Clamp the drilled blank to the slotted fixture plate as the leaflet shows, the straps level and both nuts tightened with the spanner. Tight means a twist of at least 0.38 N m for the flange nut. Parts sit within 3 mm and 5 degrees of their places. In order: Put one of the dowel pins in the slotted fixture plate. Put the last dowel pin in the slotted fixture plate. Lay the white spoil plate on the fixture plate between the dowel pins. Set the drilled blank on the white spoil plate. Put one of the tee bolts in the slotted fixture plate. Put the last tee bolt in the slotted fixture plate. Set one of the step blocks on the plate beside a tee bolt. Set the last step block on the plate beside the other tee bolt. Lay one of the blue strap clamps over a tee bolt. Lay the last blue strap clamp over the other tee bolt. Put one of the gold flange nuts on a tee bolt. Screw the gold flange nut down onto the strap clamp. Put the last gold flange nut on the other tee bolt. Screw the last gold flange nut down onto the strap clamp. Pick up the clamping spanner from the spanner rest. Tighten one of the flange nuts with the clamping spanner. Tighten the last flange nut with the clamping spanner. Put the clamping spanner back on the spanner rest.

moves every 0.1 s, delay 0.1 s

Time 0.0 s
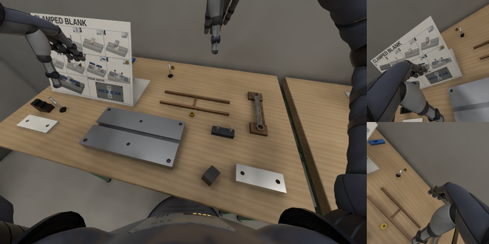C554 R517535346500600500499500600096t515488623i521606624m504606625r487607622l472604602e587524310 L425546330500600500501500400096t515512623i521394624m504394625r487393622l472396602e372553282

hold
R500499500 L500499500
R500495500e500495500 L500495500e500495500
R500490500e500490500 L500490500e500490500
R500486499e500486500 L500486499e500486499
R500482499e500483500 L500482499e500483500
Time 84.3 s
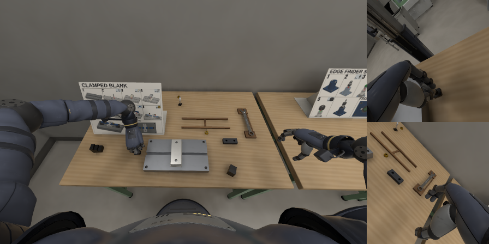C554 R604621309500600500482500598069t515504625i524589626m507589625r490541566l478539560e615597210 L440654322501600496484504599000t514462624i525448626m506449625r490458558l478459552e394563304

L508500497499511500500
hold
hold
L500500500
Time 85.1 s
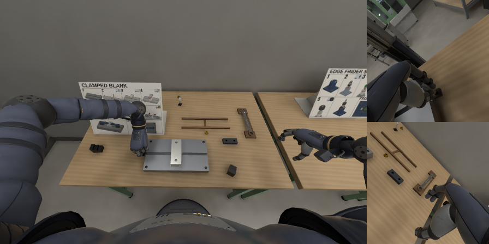C554 R604621309500600500482500598069t515504625i524589626m507589625r490541566l478539560e615597210 L444654321502600494501506600000t514462624i525448626m506449625r490458558l478459552e399564307

L499499501496491493500
L499500501496493494500
L500500500497495495500
hold
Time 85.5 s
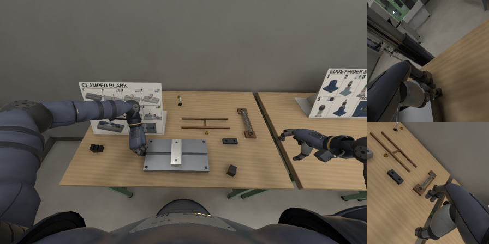C554 R605621309500600500482500598069t515504625i524589626m507589625r490541566l478539560e615597210 L444654321513598488489513599000t514462624i525448626m506449625r490458558l478459552e396567304

hold
hold
hold
L501500500
L503501500
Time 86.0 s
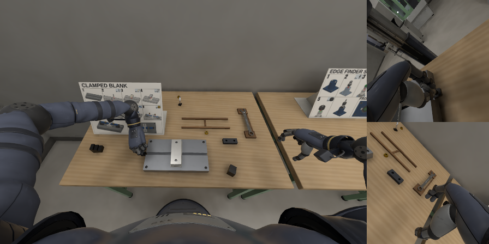C554 R604621309500600500482500598069t515504625i524589626m507589625r490541566l478539560e615597210 L444654321515598488488514598000t514462624i525448626m506449625r490458558l478459552e396567304

L503502499
L503502499
L502501500
L502501500
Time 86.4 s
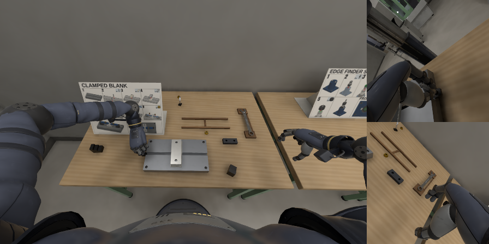C554 R604621309500600500482500598069t515504625i524589626m507589625r490541566l478539560e615597210 L445655321514598488488514598000t514462624i525448626m506449625r490458558l478459552e396568304

L503500500
L504499500
L505499500
L505499500
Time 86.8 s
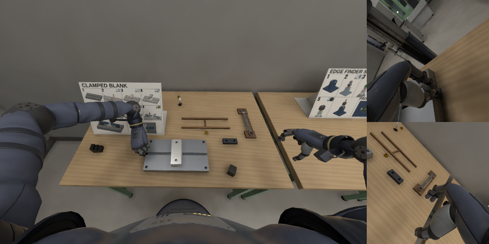C554 R604621309500600500482500598069t515504625i524589626m507589625r490541566l478539560e615597210 L447655321514598488488514598000t514462624i525448626m506449625r490458558l478459552e397568305

L504499500
hold
hold
hold
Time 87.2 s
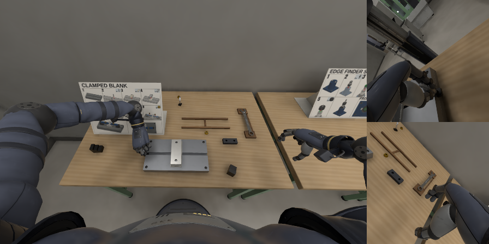C554 R604621309500600500482500598069t515504625i524589626m507589625r490541566l478539560e615597210 L448655321514598488488514598000t514462624i525448626m506449625r490458558l478459552e398568305

L504500500500500498500
L508500500500500495500
L510500500500500494500
L510500500500500495500
L514500499500500497500e506501504
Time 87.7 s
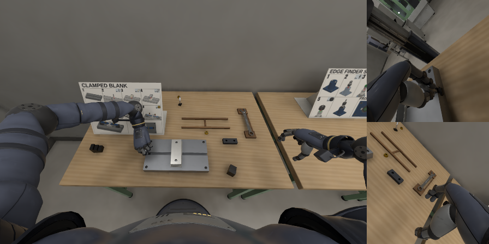C554 R604621309500600500482500598069t515504625i524589626m507589625r490541566l478539560e615597210 L452655321521597488489515598000t514462624i525448626m506449625r490458558l478459552e398570305

L518500499500500498500e509500506
L521500500
L522500500
L522500500
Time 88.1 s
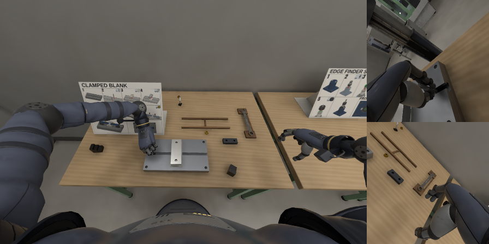C554 R604621309500600500482500598069t515504625i524589626m507589625r490541566l478539560e615597210 L460654321523597488490515598000t514462624i525448626m506449625r490458558l478459552e402570307

L522500500
L522500500
L522500499t501496499i498503499m500501499e515501507
L521500500r500500501l501500501
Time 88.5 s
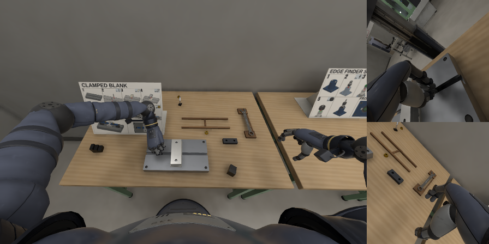C554 R604621309500600500482500598069t515504625i524589626m507589625r490541566l478539560e615597210 L469654321523597488489515598000t514462624i525448626m506449625r490458558l478459552e409572310

L519500500
L511500499
L503500500
hold
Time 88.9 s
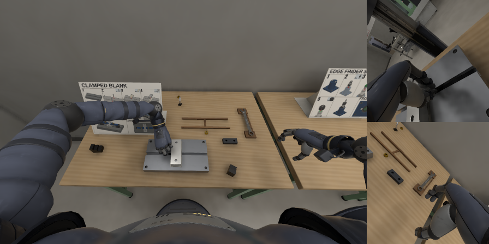C554 R604621309500600500482500598069t515504625i524589626m507589625r490541566l478539560e614597210 L475654321523597488489515598000t514462624i524447626m506448625r490458559l479459553e412572311

hold
Lt501497499r500500501l500500501
Lt501501500i500499500m500497500r500500502
Lt501508500i500490500m501488500l501502503
Lt501513500i501484500m500484500r500503504l501502504
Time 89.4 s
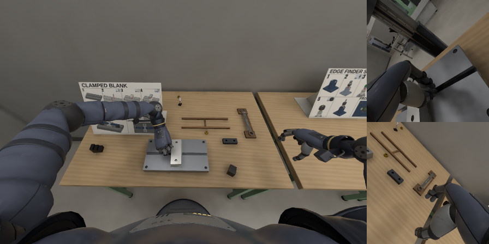C554 R604621309500600500482500598069t515504625i524589626m507589625r490541566l478539560e615597210 L475654321523597488489515598000t514463624i524447626m506448625r490458560l479459554e412573311

Lt500512500i500484499m500484500r500502504
Li500490499m500491500l500500502
Lr500500502l500500502
Lr500500502
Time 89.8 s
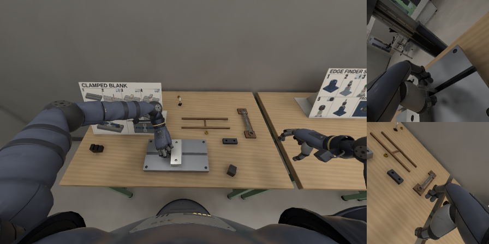C554 R604621309500600500482500598069t515504625i524589626m507589625r490541566l478539560e615597210 L476654321523597488489515598031t515476624i524430625m506430625r490460564l479461558e412573311

L500498500
L500486500
L500474500
L500471499e491482501
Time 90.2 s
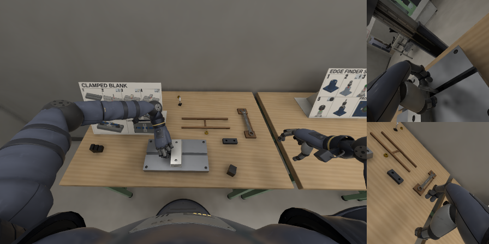C554 R604621309500600500482500598069t515504625i524589626m507589625r490541566l478539560e615597210 L476650321523597488489515598032t515476624i524429625m506429625r490460566l479461559e410570311

L500475499e493483501
L500485500
hold
hold
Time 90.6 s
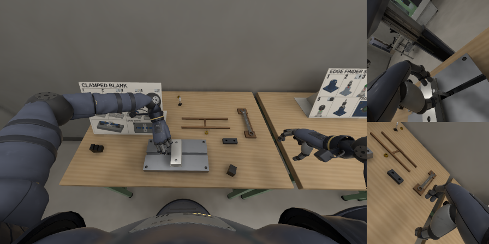C554 R604621309500600500482500598069t515504625i524589626m507589625r490541566l478539560e615597210 L476642321523597488489514598032t515476624i524429625m506429625r490460566l479461559e408565311

hold
L489497497500489501500
L477494495499478502500
L469492494499472503500e454491474
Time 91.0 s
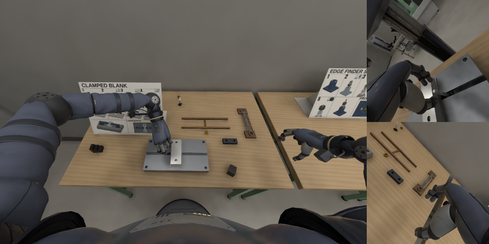C554 R604621309500600500482500598069t515504625i524589626m507589625r490541566l478539560e614597210 L474642320523597489484515598032t515476624i524429625m506429625r490460566l479461559e405565310

L467492493499470503500e453488469
L467492493499470503500e454487464
L469492493499470502500e457489460
L469492494500469503500e461488458
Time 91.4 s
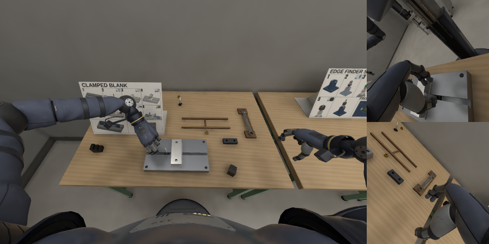C554 R605621309500600500482500598069t515504625i524589626m507589625r490541566l478539560e615597210 L461638318521598498443514581032t515476624i524429625m506429625r490460566l479461559e386560297

L468492493499469503500e465488456
L468492493499470503500
L468492494499470503500
L469492494499469503500
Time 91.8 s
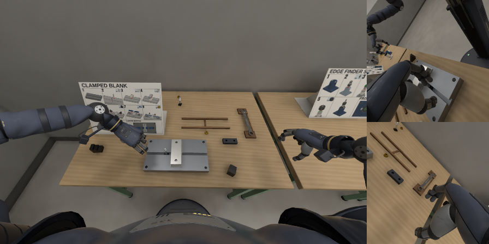C554 R604621309500600500482500598069t515504625i524589626m507589625r490541566l478539560e615597210 L445635316515599507410511542032t515476624i524429625m506429625r490460566l479461559e367554273

L469492494500469503500
L469492494499470502500
L469492494498470501500
L468492495497470500500
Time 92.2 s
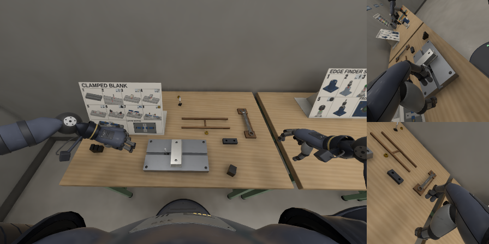C554 R604621309500600500482500598069t515504625i524589626m507589625r490541566l478539560e615597210 L433632314508599510400508503032t515476624i524429625m506429625r490460566l479461559e361552256

L468492495497469500500
L468492495497469500500
L469492495497470500500
L469492495497470500500e504499460
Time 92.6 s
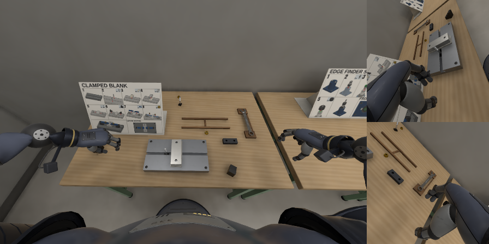C554 R604621309500600500482500598069t515504625i524589626m507589625r490541566l478539560e615597210 L417628311503600508412507453032t515476624i524429625m506429625r490460566l479461559e359550232

L468493495497469500500e505500462
L468492495497469500500e506499466
L468492495497469500500e507499470
L468492495496469500500e507500474
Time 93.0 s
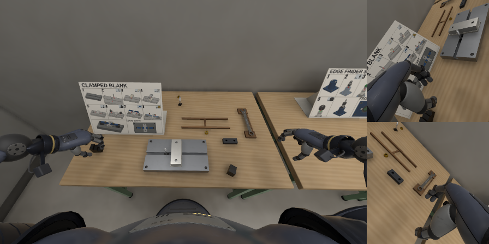C554 R604621309500600500481500598069t515504625i524589626m507589625r490541566l478539560e615597210 L405625309501600505438505422032t515476624i524429625m506429625r490460566l479461559e361550220

L469492495497470499500
L475494496498476500500
L482496497498482500500
L490497499499490500500
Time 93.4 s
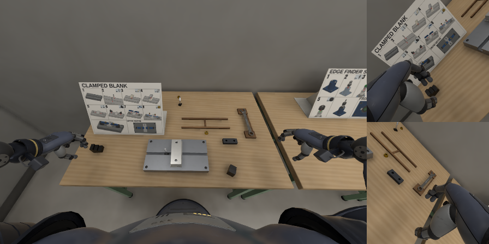C554 R604621309500600500482500598069t515504625i524589626m507589625r490541566l478539560e615597210 L391622307500600501478501402032t515476624i524429625m506429625r490460566l479461559e364550210

hold
hold
hold
B500500504
B500500514
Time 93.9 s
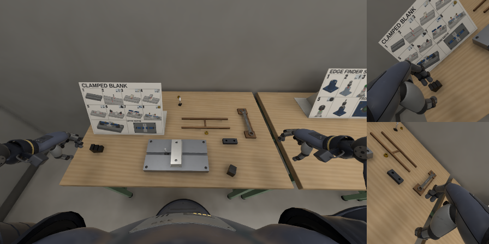C554 R604621309500600500482500598069t515504625i524589626m507589625r490541566l478539560e615597210 L390621307500600500484500401032t515476624i524429625m506429625r490460566l479461559e364551209

B500500528
R499500501 B500500543
L498500499 B500500555
B500500564
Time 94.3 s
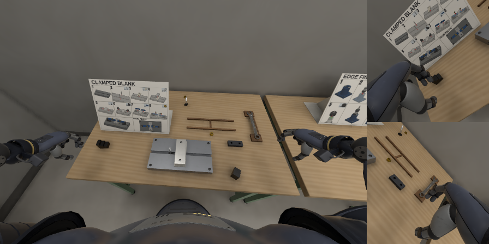C554 R604621309500600500482500598069t515504625i524589626m507589625r490541566l478539560e615597213 L389621307500600500483500401032t515476624i524429625m506429625r490460566l479461559e364550206

R499499500 L499500499500499500500 B500500570
B500500573
B500500573
B500500570
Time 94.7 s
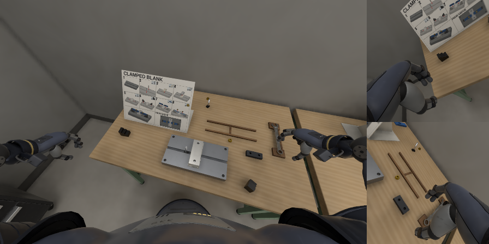C554 R604621309500600500482500598069t515504625i524589626m507589625r490541566l478539560e615597213 L389621306500600500484500401032t515476624i524429625m506429625r490460566l479461559e364550205

B500500564
B500500555
B500500543
L501500501 B500500529
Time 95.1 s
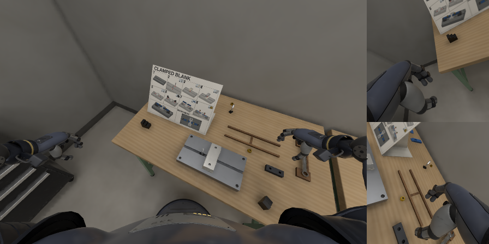C554 R604621309500600500482500598069t515504625i524589626m507589625r490541566l478539560e615597212 L389621306500600500484500401032t515476624i524429625m506429625r490460566l479461559e364550207

R502500499 B500500514
L501500501
hold
hold
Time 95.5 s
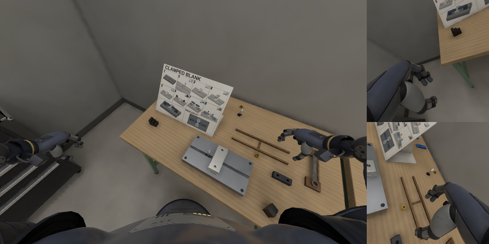C554 R605621309500600500481500598069t515504625i524589626m507589625r490541566l478539560e615597210 L389621307500600500484500401032t515476624i524429625m506429625r490460566l479461559e364551209

L500500500
hold
hold
R500501500 L500501500
R500506500e500506500 L500506500e500506500
